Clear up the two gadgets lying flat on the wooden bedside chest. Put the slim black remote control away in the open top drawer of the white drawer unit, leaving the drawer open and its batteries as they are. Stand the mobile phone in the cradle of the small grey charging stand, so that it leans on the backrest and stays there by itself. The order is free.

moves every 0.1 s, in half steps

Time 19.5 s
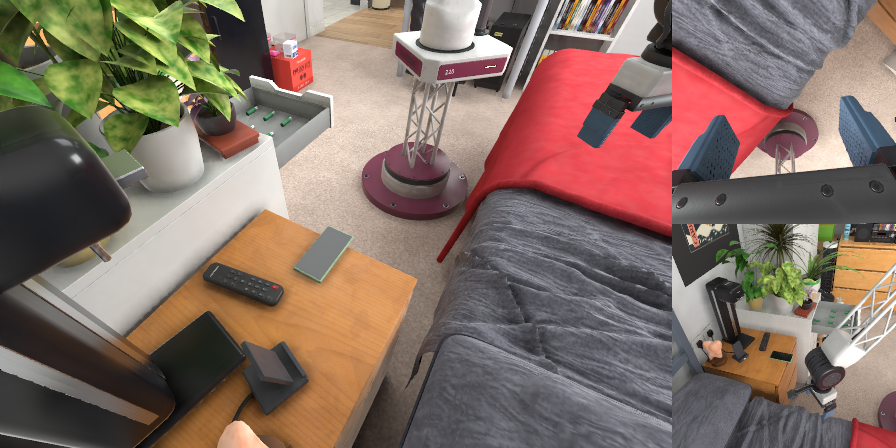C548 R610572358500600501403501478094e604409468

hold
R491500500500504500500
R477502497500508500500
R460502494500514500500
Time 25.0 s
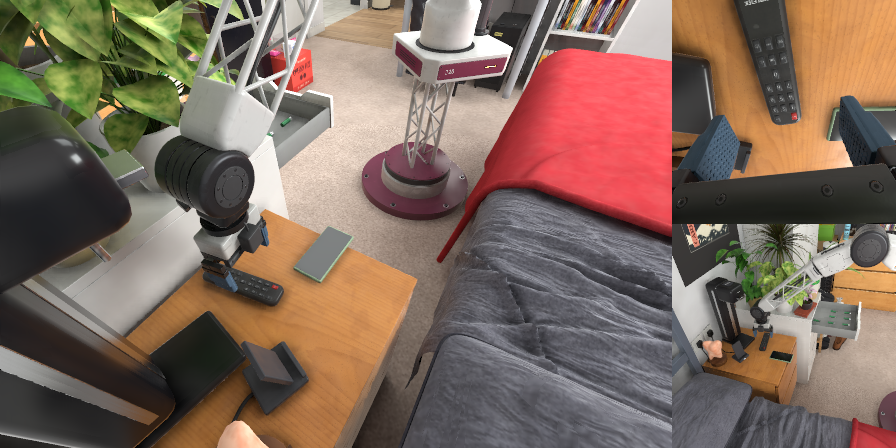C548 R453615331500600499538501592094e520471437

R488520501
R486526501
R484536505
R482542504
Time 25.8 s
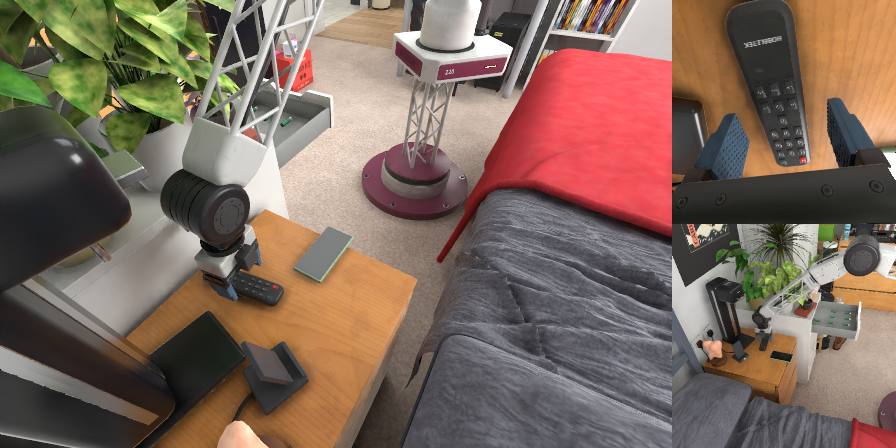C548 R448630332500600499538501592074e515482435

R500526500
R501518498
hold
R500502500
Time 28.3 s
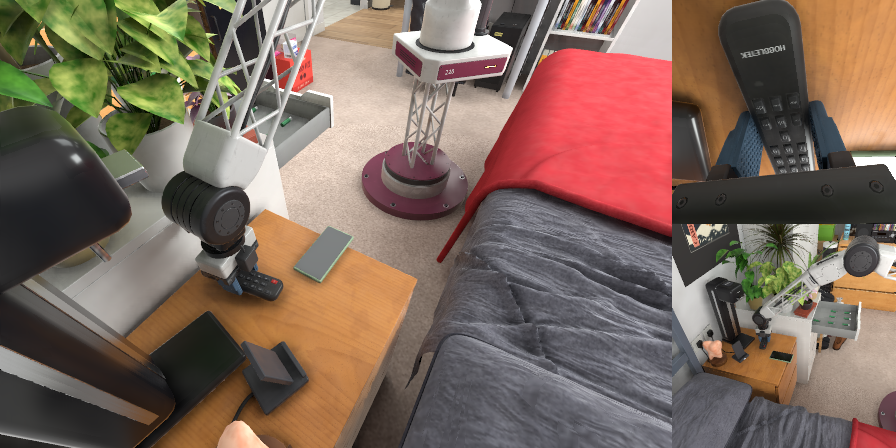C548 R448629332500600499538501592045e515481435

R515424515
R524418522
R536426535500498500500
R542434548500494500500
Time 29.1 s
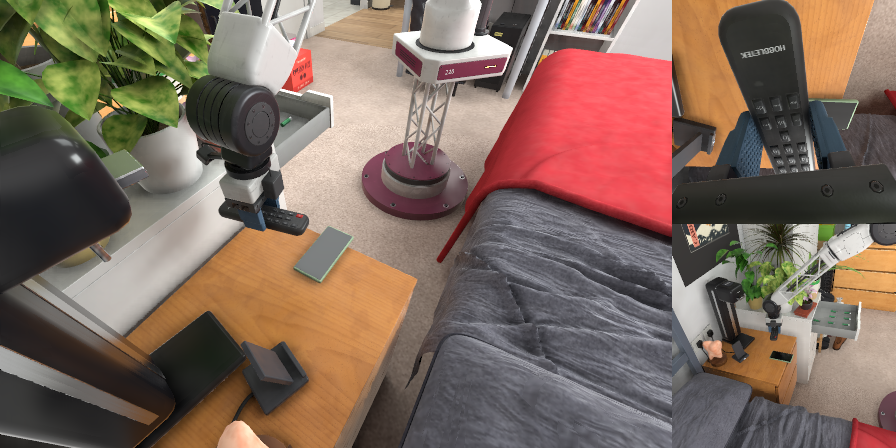C548 R462602350500600499533501595045e526448450

R546460579501490498500e527422547
R544464578500490500500
R542466577502488501500
R540466578503488499500
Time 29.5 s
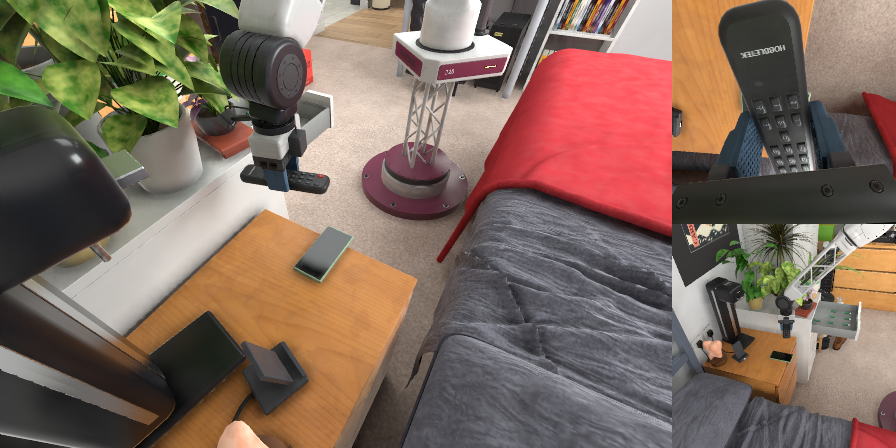C548 R472594366500600498525502597045e532433461

R538468582501486498500
R535468583500486500500
R534468584500484500500
R532472583501482498500
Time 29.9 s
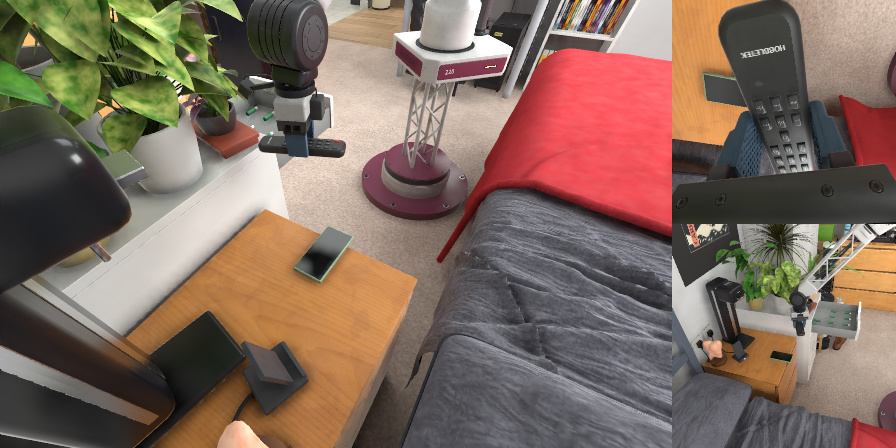C548 R479587384500600498515502599045e538421472

R529478589503482499500
R523488592502480501500
R509494593500478500500
R496496596501476498500
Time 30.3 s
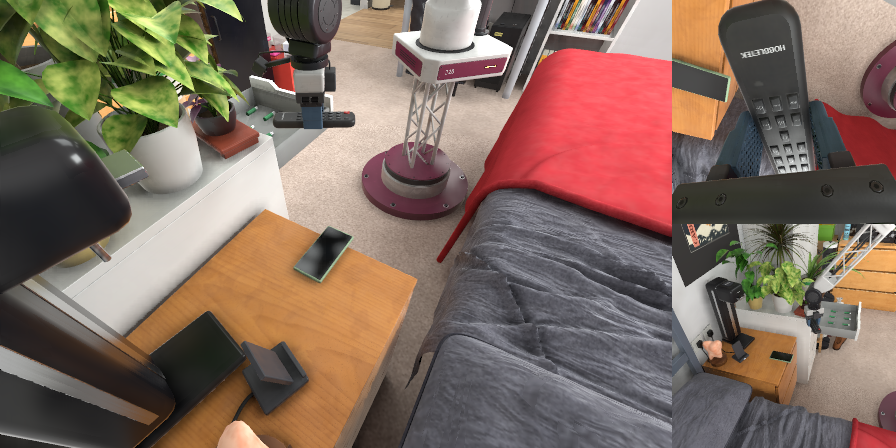C548 R484584403500600499500501600045e541412484

R487496595501476498500
R486500593502476501500
R485500583502478501500
R491498568500480500500
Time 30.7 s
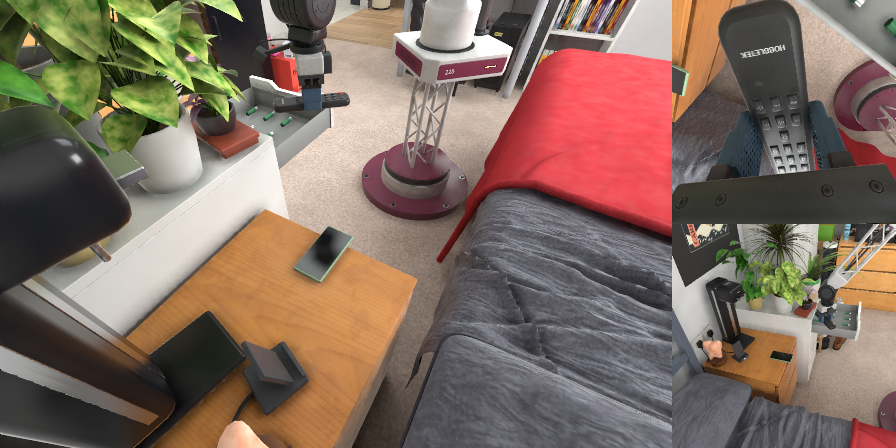C548 R481584422501600499482501598045e541407494

R493500551500486500500
R496502537500490500500
R498502520
hold
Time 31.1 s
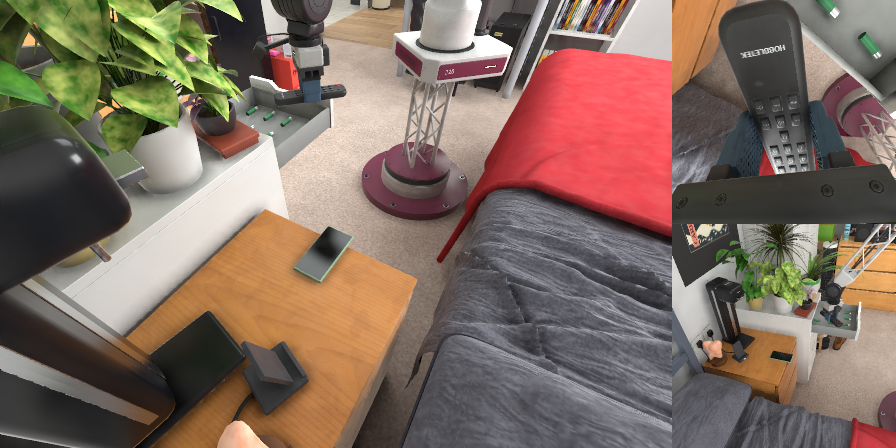C548 R480584430501600499475501597045e541406499

hold
hold
R494500506500494500500
R488500514500490500500
R481502522500486500500
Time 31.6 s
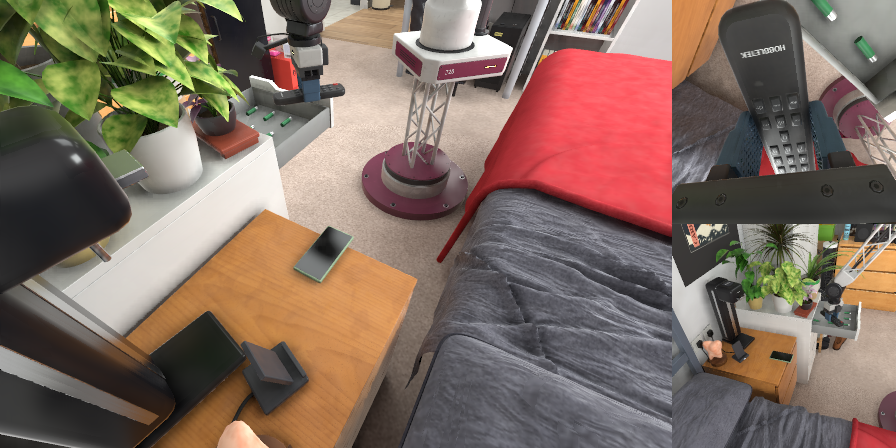C548 R479584431501600499471501596045e540406499

R477504531500482500500
R469504540500476500500
R464506546502472501500
R459510551502470501500
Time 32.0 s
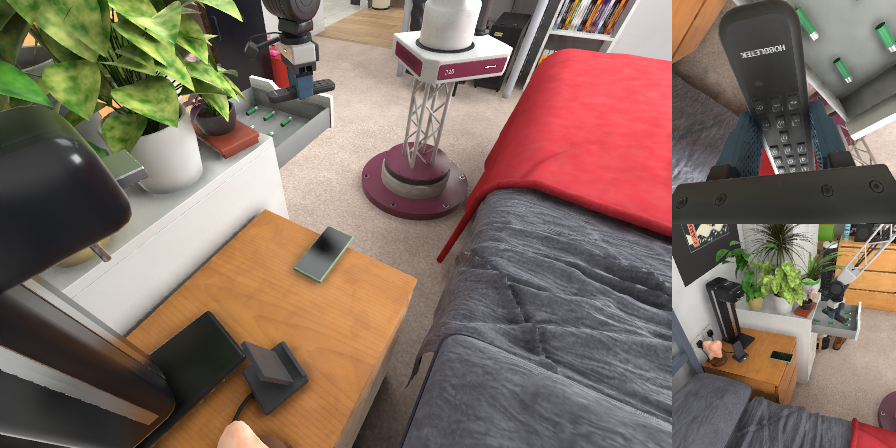C548 R473585439501600500455501590045e536406503

R459514551500470500500
R455514549500470500500
R455516546500470500500
R454518548500472500500
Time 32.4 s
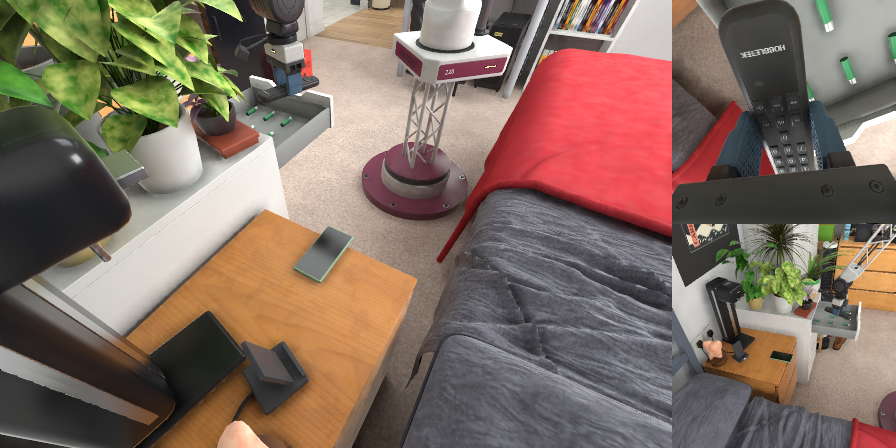C548 R464589449501600500437501577045e530407506

R454520548502474501500
R451522544502476501500
R448526542500478500500
R451528540500480500500
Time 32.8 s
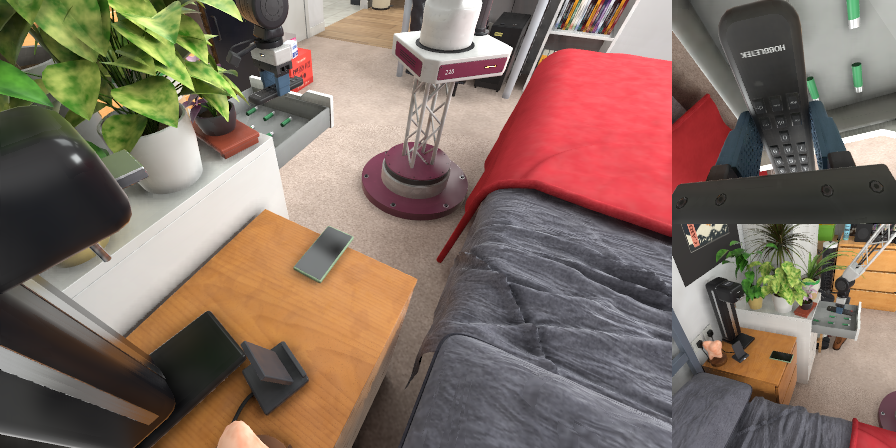C548 R453593458501600500424501565045e522411509

R457532538500482500500
R460538535499484502500
R463546530499486502500
R472556521500490500500
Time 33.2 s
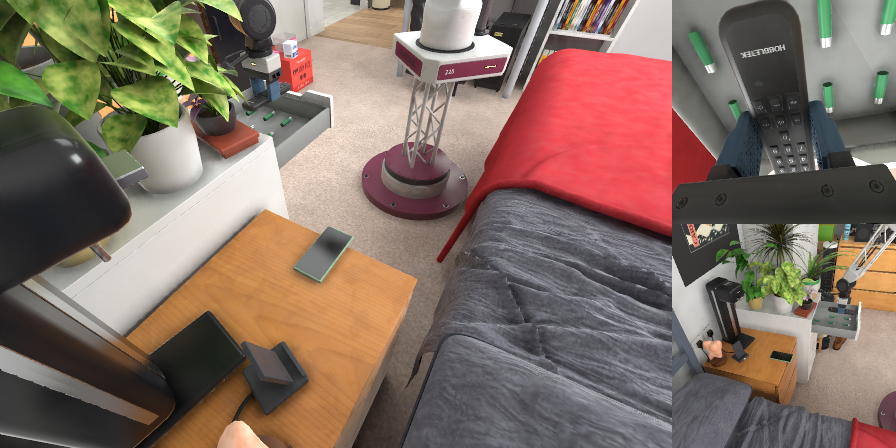C548 R445602466501600500416501555045e513416510

R483562511
R493558505
R496548503
R497536501
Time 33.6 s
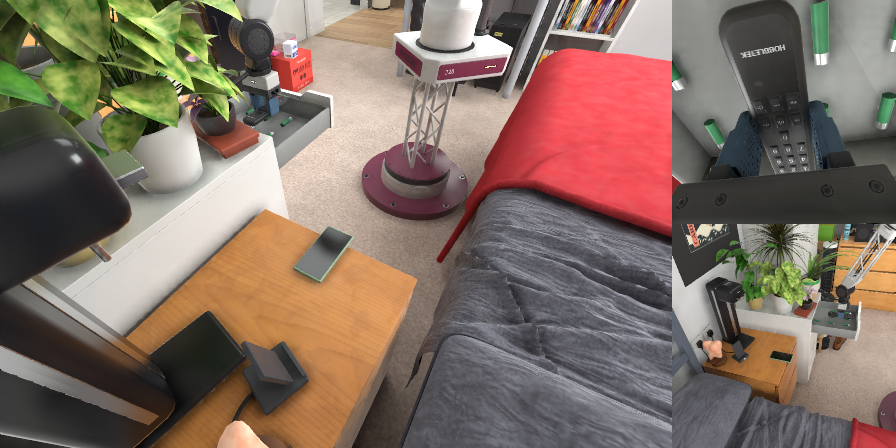C548 R442614467501600500415501553045e506424507

R499526502
R500512500
hold
hold
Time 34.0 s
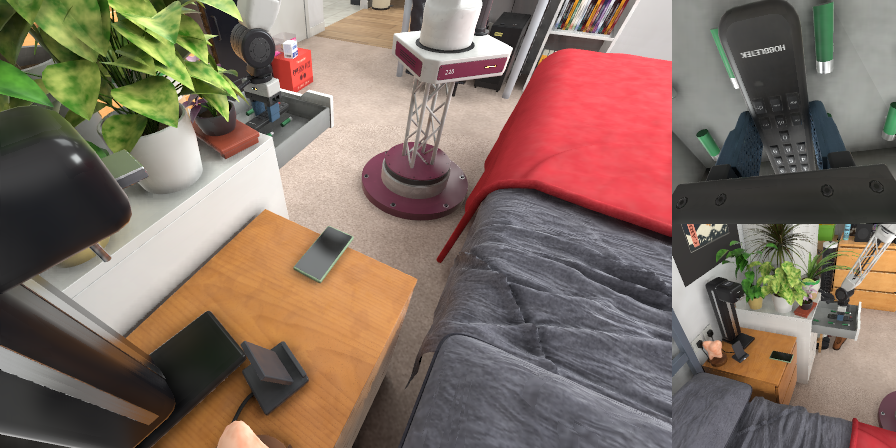C548 R442617467501600500415501553045e504427506

hold
R497502501
R496506503500498500500
R495508502
R495510502
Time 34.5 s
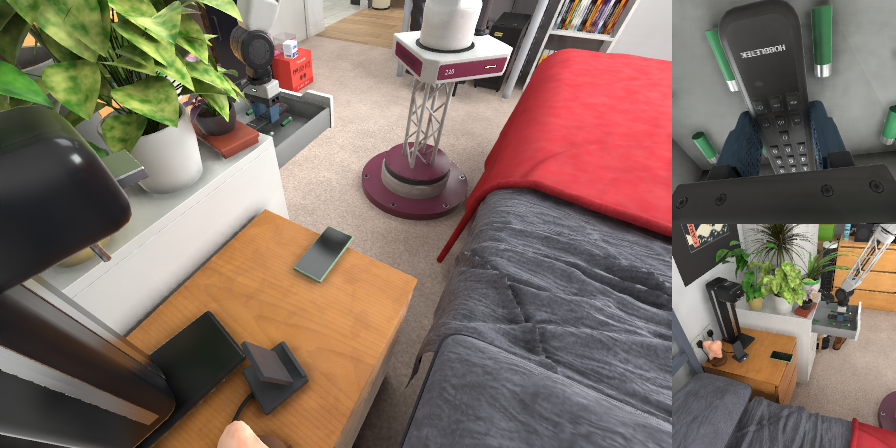C548 R441618468501600500415501553045e503428506

R495512502
R497516501500498500500e486508492
R497516501
R499516502
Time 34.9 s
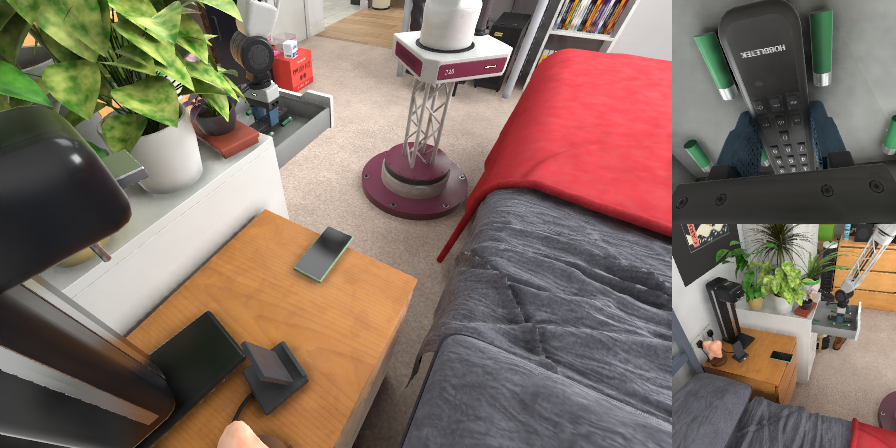C548 R441622468501600500414501552045e500430505

R502516501
R500512500
R500508500
R500506500
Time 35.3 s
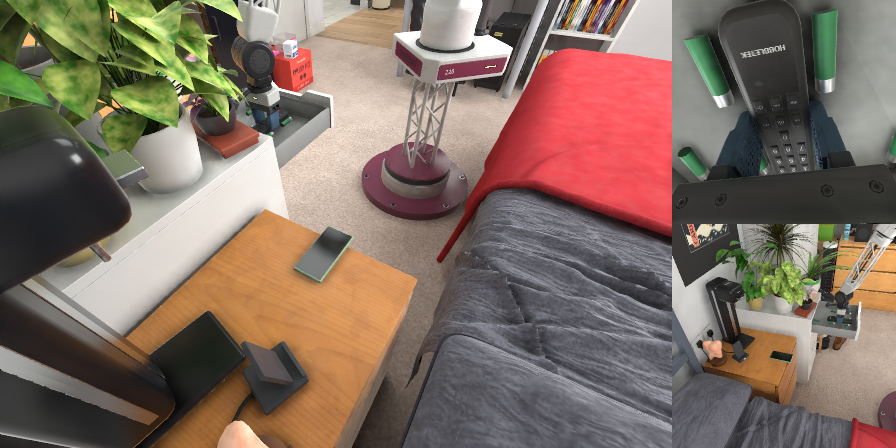C548 R441624468501600500414501552045e499432504

hold
R500502500
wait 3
R500500500500500500540
R500500500500500500540
R500500500502500501540
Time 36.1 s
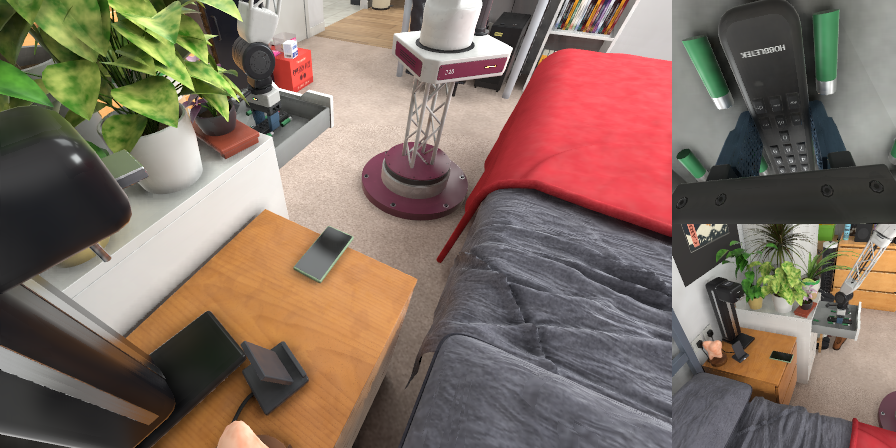C548 R441625468501600500414501552045e499432504

R500500500502500501540
R500500500500500500540
R500500500500500500531
hold
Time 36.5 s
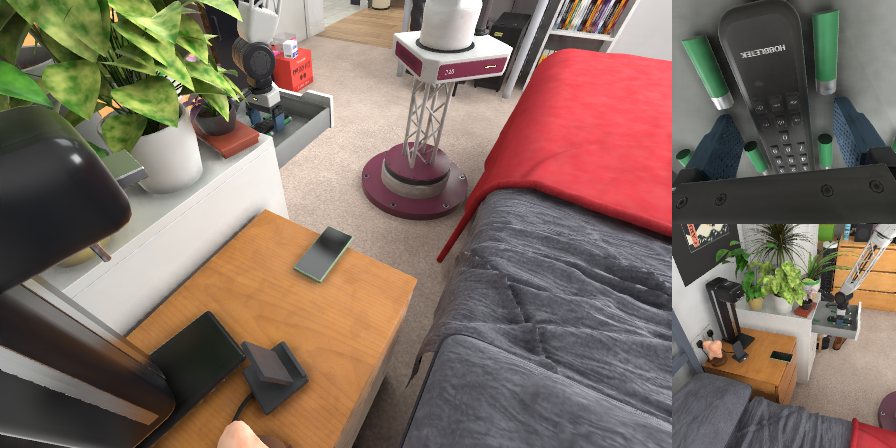C548 R441625468501600501414501552085e499432504

hold
hold
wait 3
R500486500
R501472498
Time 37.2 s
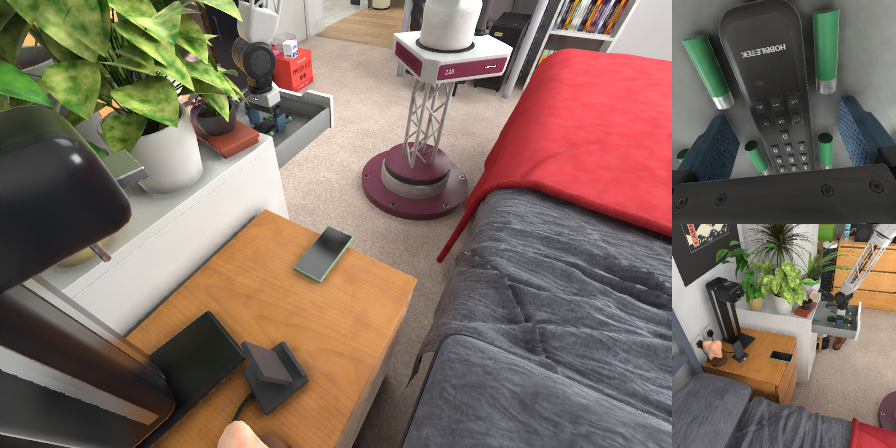C548 R441624468501600501414500552094e499431504

R500456500
R502446501
R506428497
R516414488
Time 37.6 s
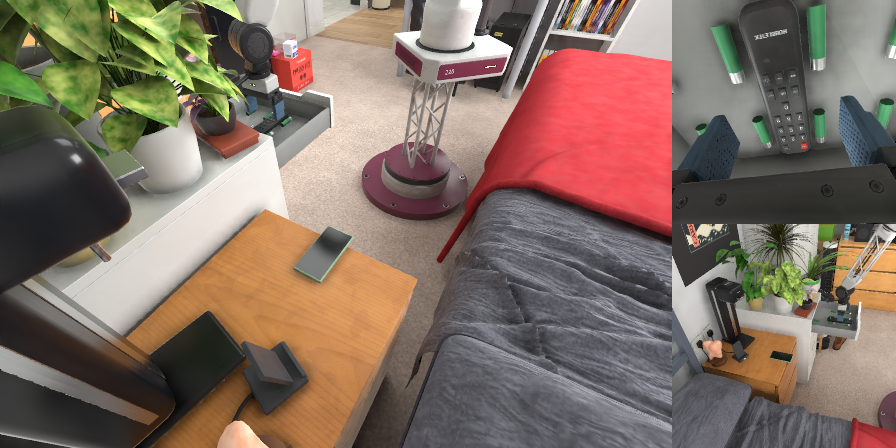C548 R442612468501600501414500552094e506423508

R529418475
R546432466
R556450455
R563466447
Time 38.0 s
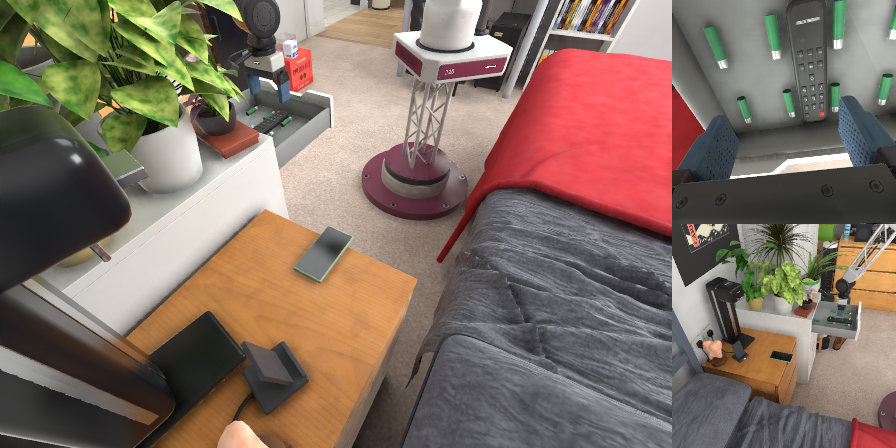C548 R450597461501600501415500552094e518413509

R566478440
R568482437
R566484433
R563490430
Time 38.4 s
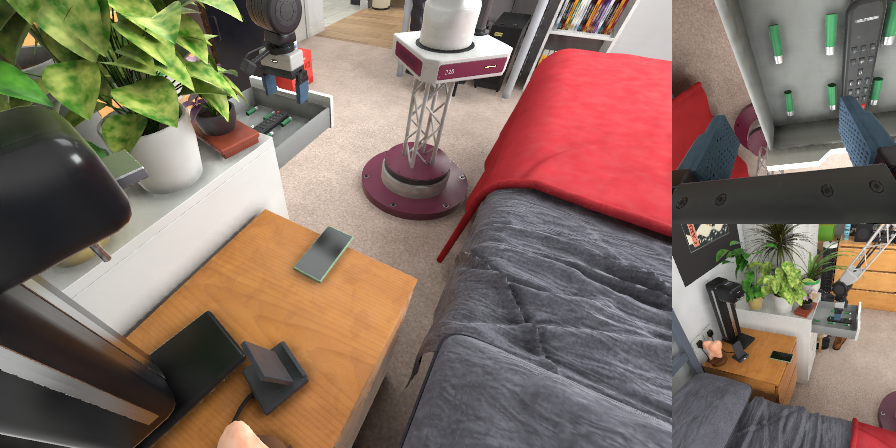C548 R464593448501600501415500552094e528410503

R557492424
R550492420
R545492417
R544492415
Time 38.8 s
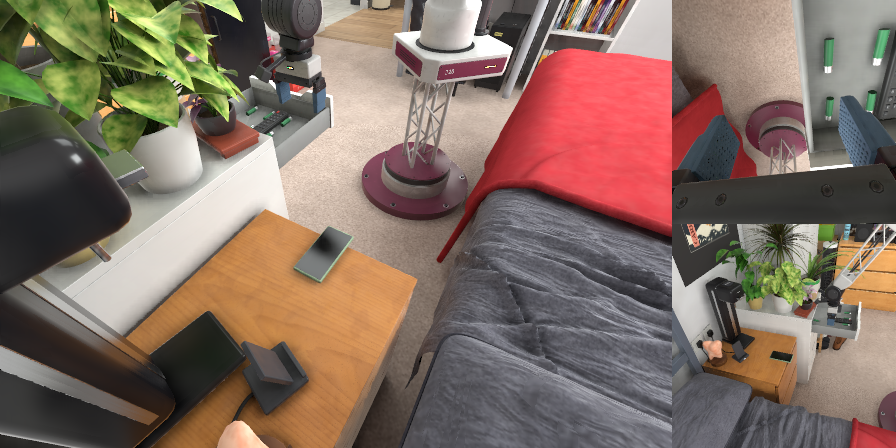C548 R475592431501600501415500552094e535410496

R543494416498502499500
R540496417
R538496414
R537498411
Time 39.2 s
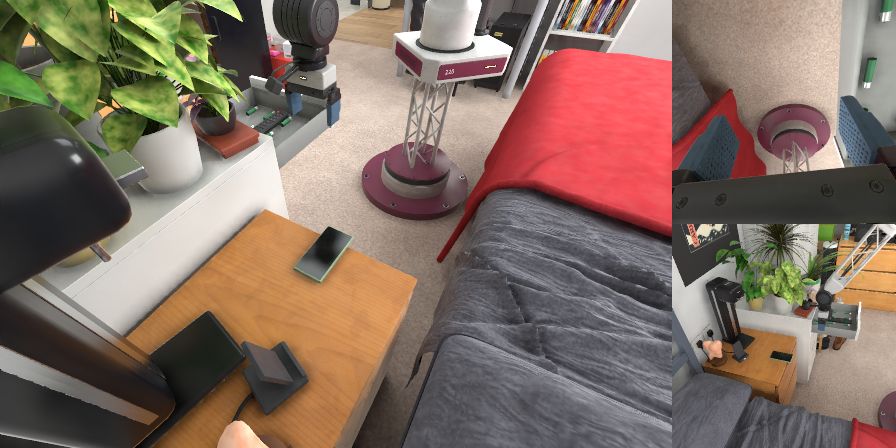C548 R484590413501600501415501553094e540412487

R531498410
R526498410
R524502409
R523504408
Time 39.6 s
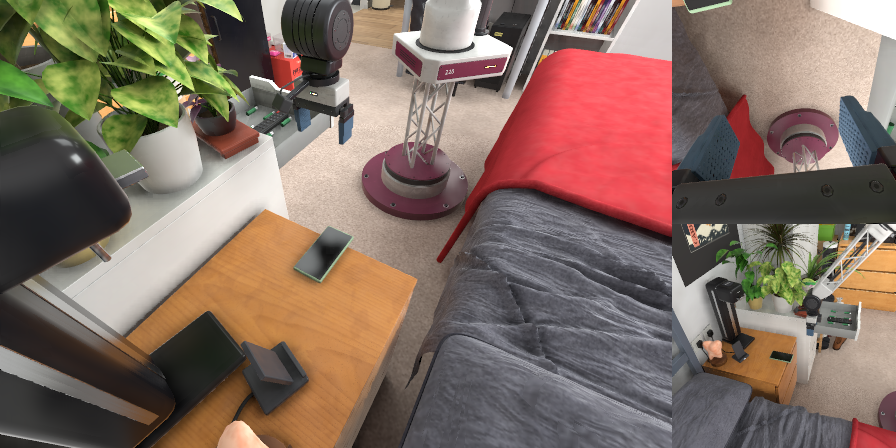C548 R490590394501600500415501553094e543417477

R512510406
R501510405
R494516406
R491518404
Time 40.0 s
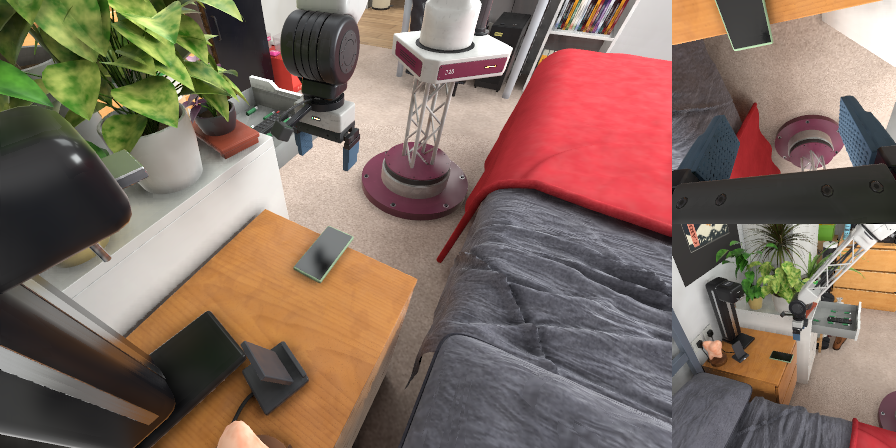C548 R491592374501600501415501553094e542425466

R487522407
R485524410
R486522424
R487518441
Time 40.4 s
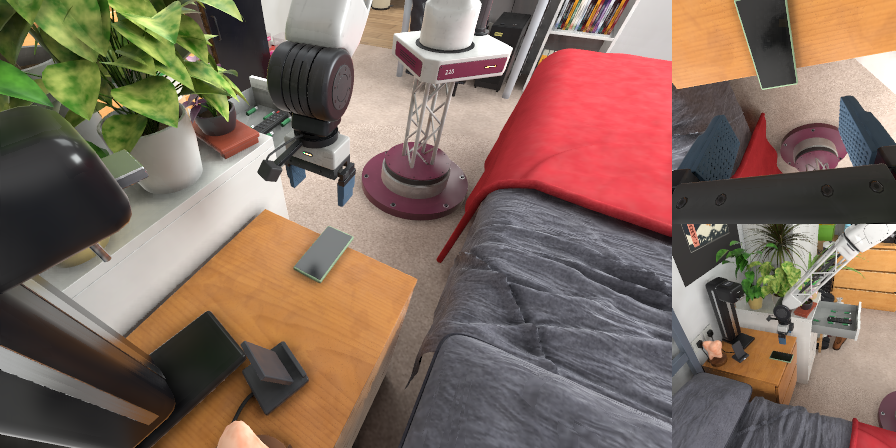C548 R488597355501600501415501553094e540436454

R488514459
R493512471
R495506484
R498504495
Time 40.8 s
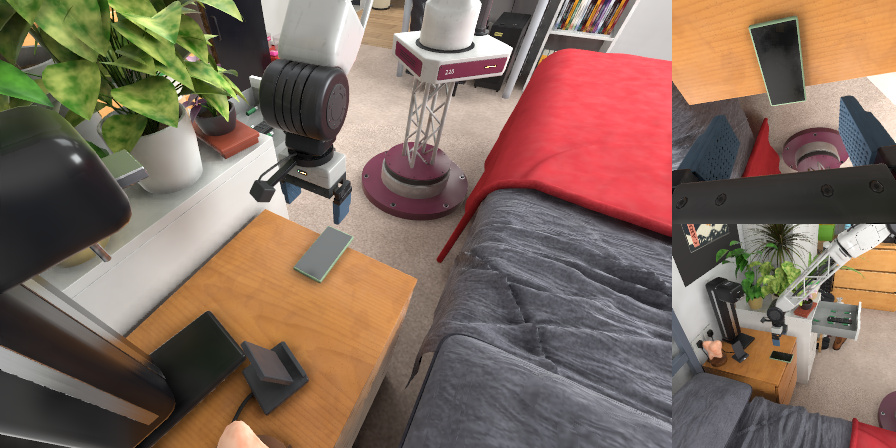C548 R486600349501600500415501553094e539441450

hold
hold
hold
R498508499500502500493
R497518496
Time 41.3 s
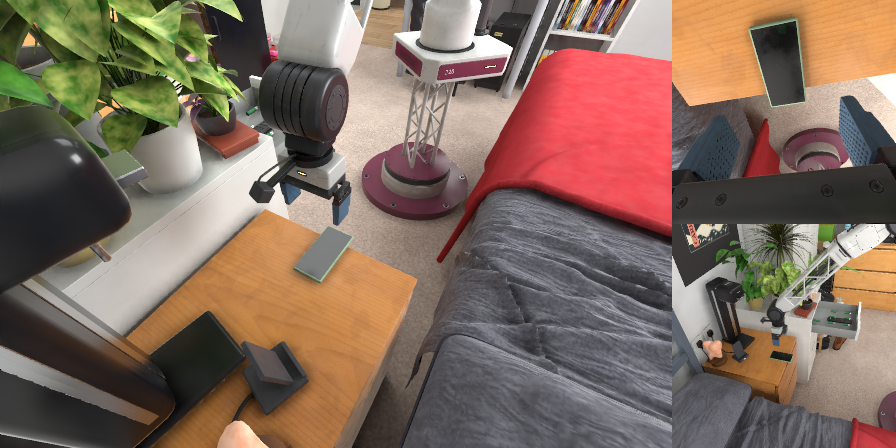C548 R486600348501600500415501553094e539441450

R498530492500500500500
R499538490
R499552490
R497564489
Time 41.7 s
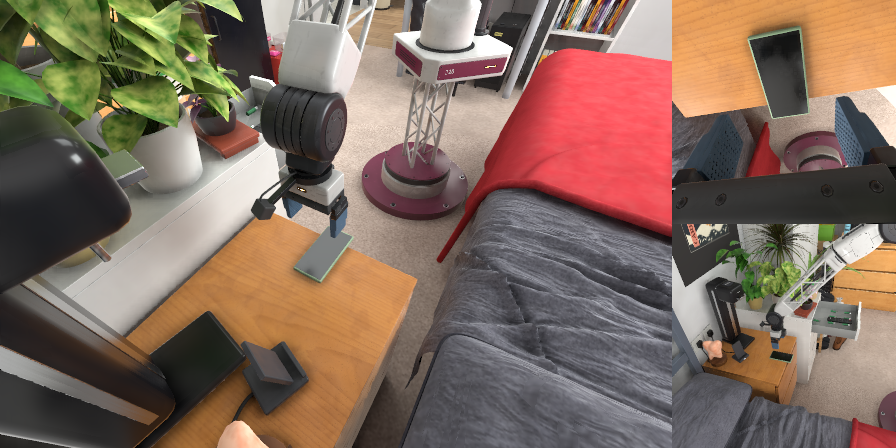C548 R485608346501600500415501553087e537447446

R497566489
R497566489
R498564492
R497564496
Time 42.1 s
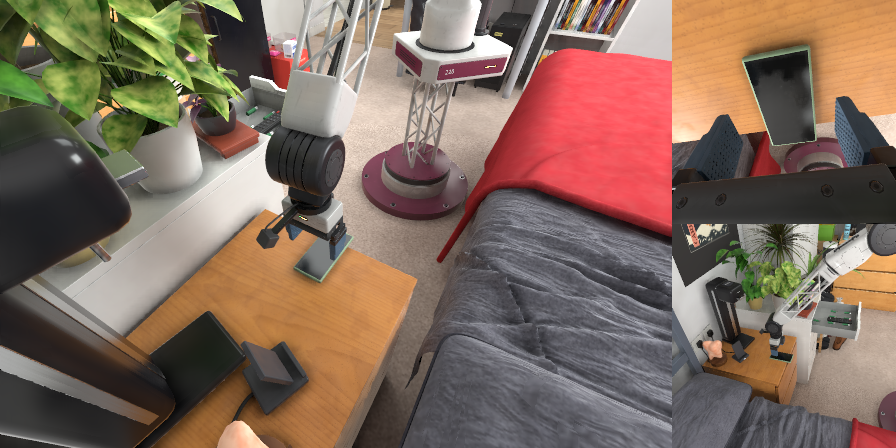C548 R485622344501600501415501553087e534457440

R496554498
R498548499
R498536499
R498526499
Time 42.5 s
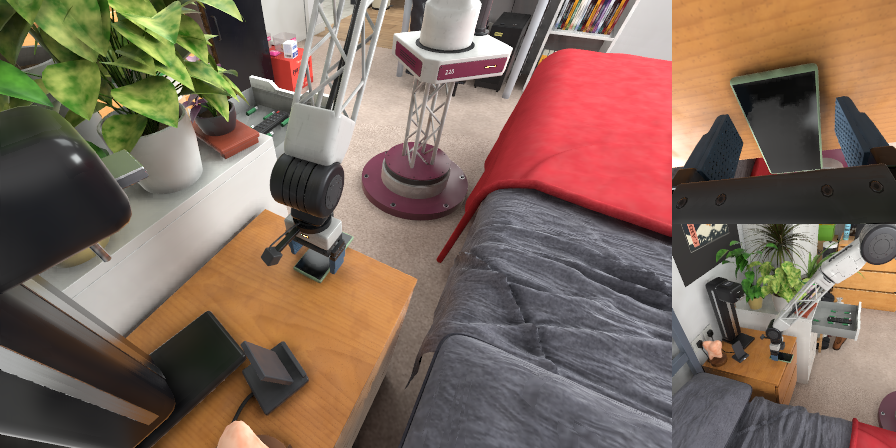C548 R484632344501600500415501553087e532464437

R500516500
R500508500
R500504500
hold
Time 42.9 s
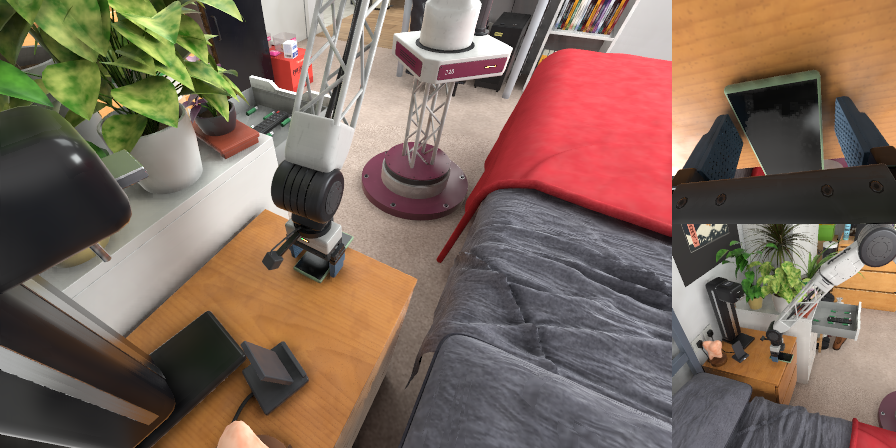C548 R484635344501600500415501553087e532466436

hold
hold
R501500498500500500460
R501500498500500500460
R500500500500500500460
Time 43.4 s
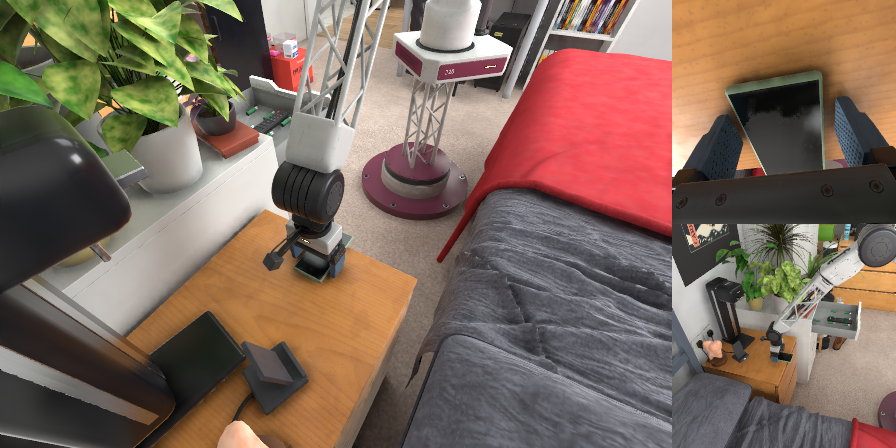C548 R484635344501600500415501553080e532466436

hold
R500500500500500500460
R500500500500500500490
R500500500500500500490
R500500500500500500490
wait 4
R501490498499500502500
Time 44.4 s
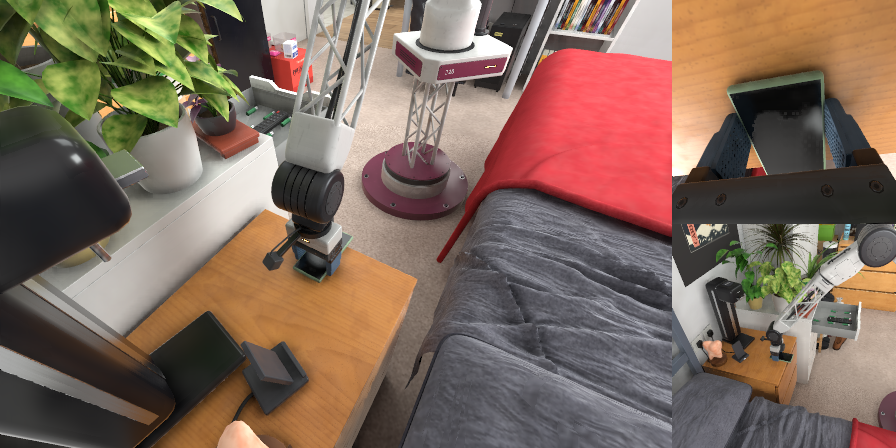C548 R484635344501600500415501553069e532466436

R501480498
R501468498496500503500
R500460500495500502500
R499448497491500504500
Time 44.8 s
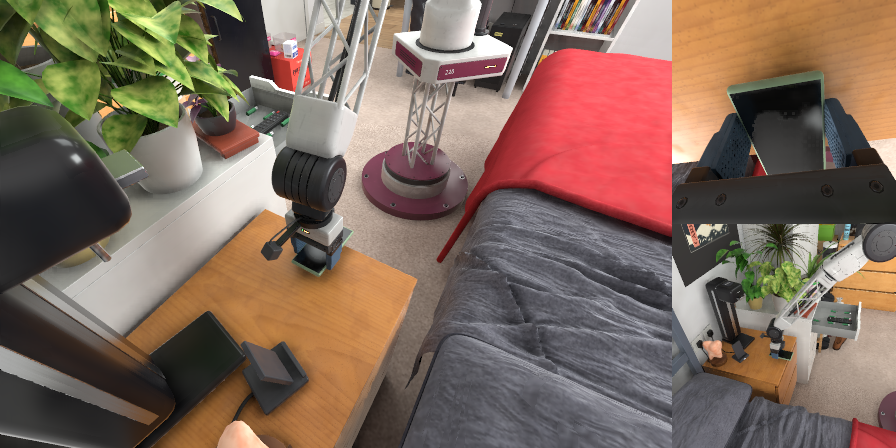C548 R484628344499600497415501553069e533461439

R498440495486500509500e514446521
R501442489483502511500
R502450483481502515500
R500460479478504515500
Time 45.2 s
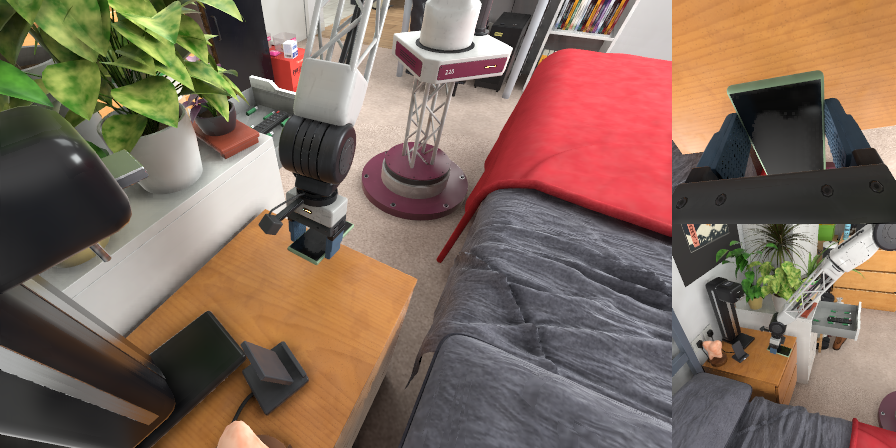C548 R484616341490598484416500554069e537451443

R499466477478504515500
R497468476478506515500
R499472477478506515500
R500474475478506515500
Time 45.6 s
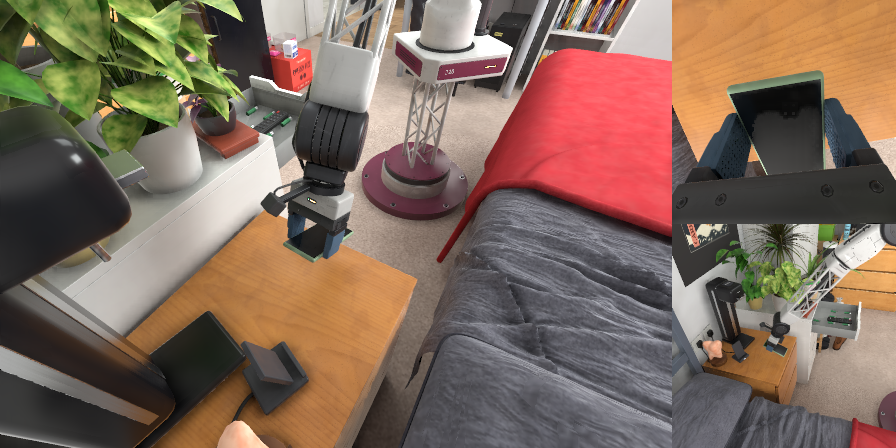C548 R484610336478593469418500557069e541447446

R501476473481506515500
R498478474481506515500
R498484474481506515500
R499486472481506515500e529540534
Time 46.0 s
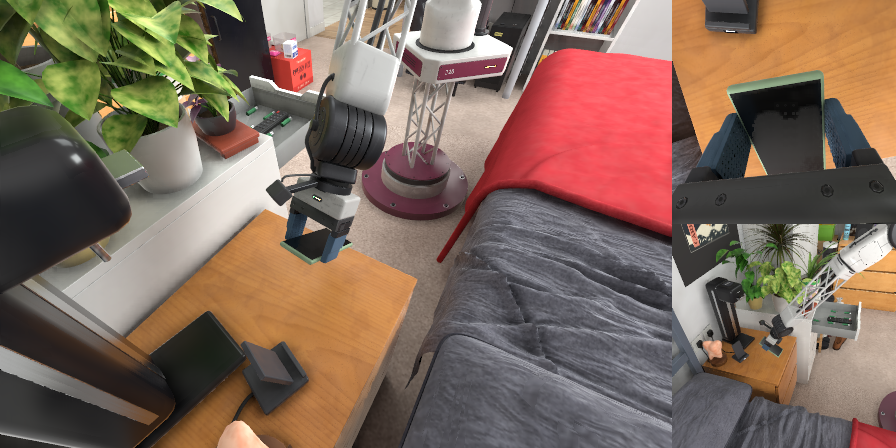C548 R483606330467585458421500561069e545449450

R499486472481506515500e531552539
R498486470479506514500e534566546
R497486467478506515500e536580551
R497486464480508516500e536594551
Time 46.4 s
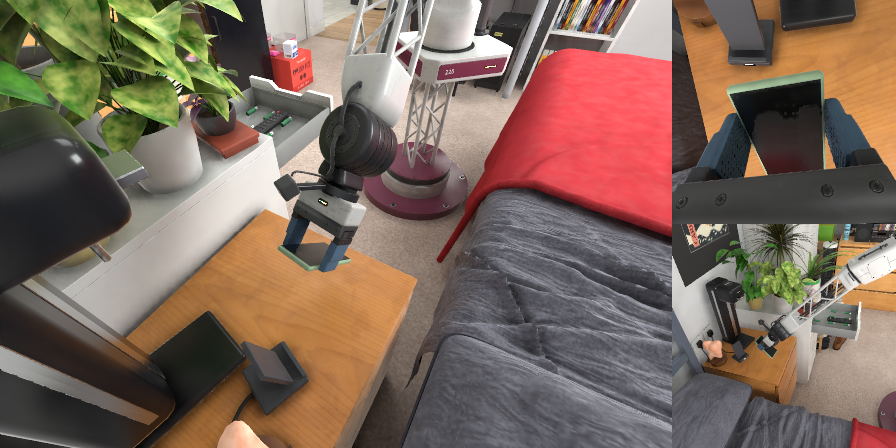C548 R483603323457574448424501564069e552462458

R495488463480508516500e535604549
R491492459479508518500e529608539
R486492454481508519500
R483492448481508519500
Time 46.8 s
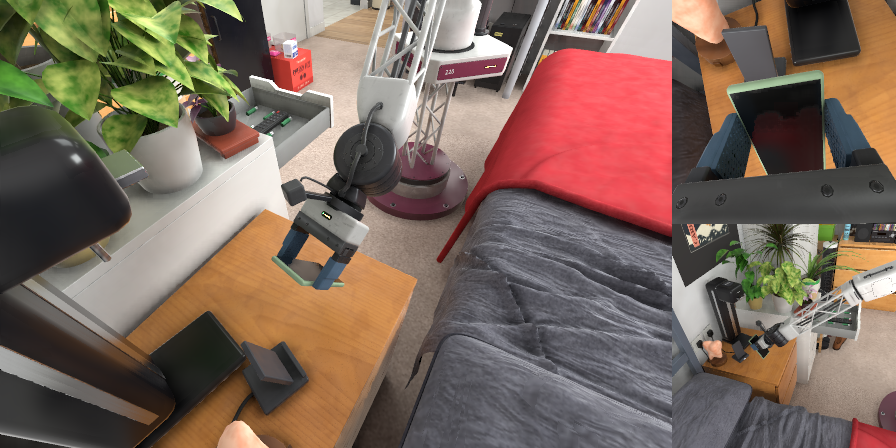C548 R480601314445560442427501569069e558483465

R480492444481510519500
R479494443481510519500e507584483
R479490443482510520500e497556467
R475488441485510519500e495548459
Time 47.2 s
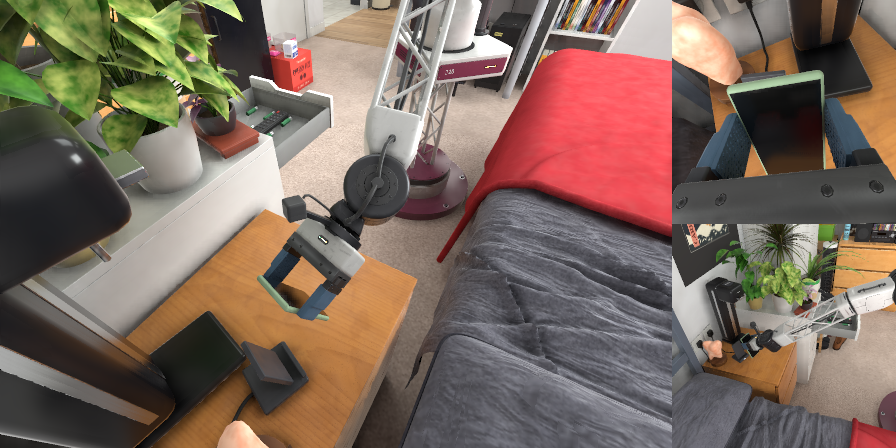C548 R476599302434545439432501573069e559499461

R475488441486510517500e492544452
R475490446487508516500e488532450
R480494453488508514500e489522453
R483496464490506510500e491520461
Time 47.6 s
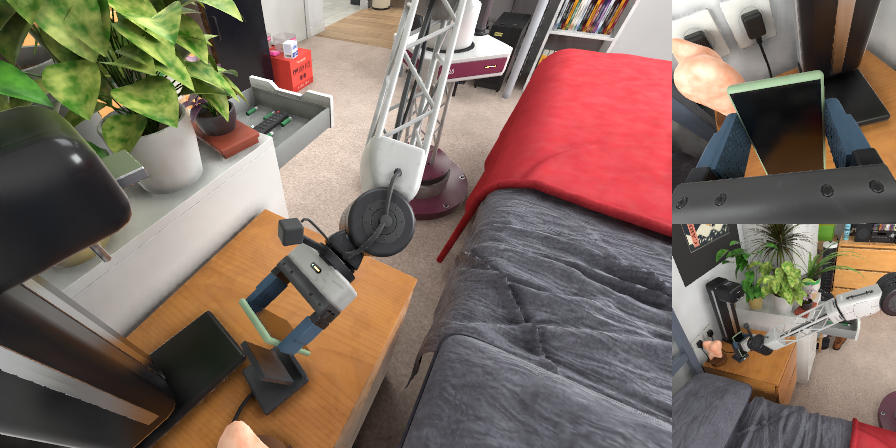C548 R471597291427532440436501577069e557506451

R486498475493504508500e494522474
R491500484495502504500e496518486
R497500494498502504500
hold
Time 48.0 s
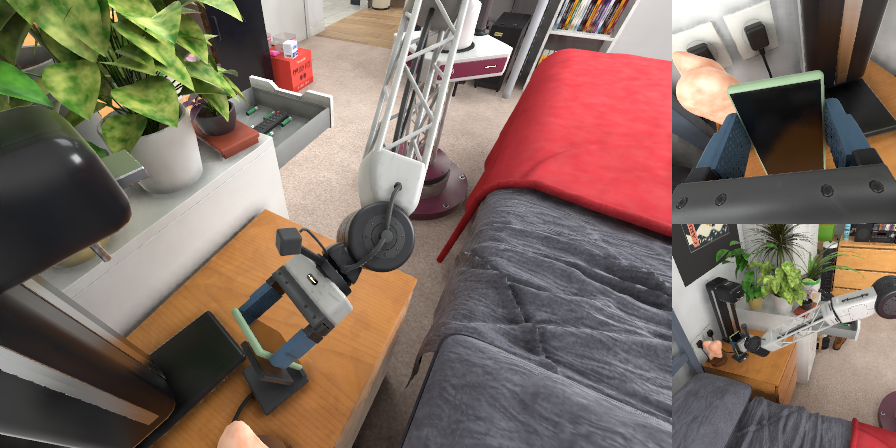C548 R470597288425528440438501578069e556509448

hold
R500500500
hold
R498500499
R496502495
R494504494
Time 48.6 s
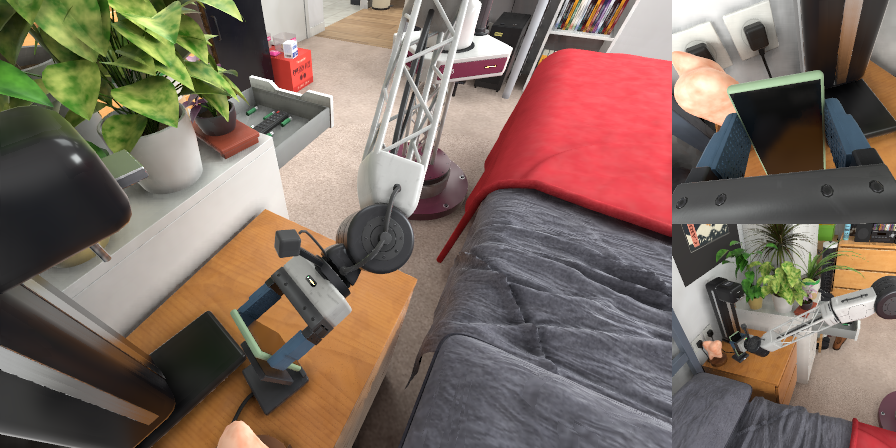C548 R469597287425528440438500578069e556509447

R494508494e494496490
R494508494e492492485
R494510494e492494485
R493514496e494504490
